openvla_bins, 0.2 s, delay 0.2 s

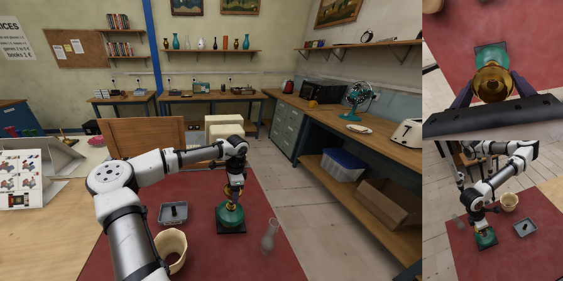R 88 214 626, 0 87 49, -9 -49 87, 77. Base. Camera 1500, 0 -87 -49

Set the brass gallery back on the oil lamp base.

129 131 130 128 128 128 156 128 128 128
